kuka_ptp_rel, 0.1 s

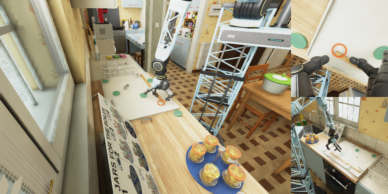R joints 27 67 -21 114 53 19 10, 373 -366 56, -19 5 -98, -18 -98 -2, 58, tips 0 -42 165, 30 125 157, 0 40 168, -30 122 160. Torso joints 874. Camera 1113 -154 589, -75 -34 -57, -43 90 2

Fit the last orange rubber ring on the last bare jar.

PTP_REL {A1 2.20, A2 0.74, A3 2.38, A4 -0.42, A5 1.03, A6 -2.54, A7 -1.66}
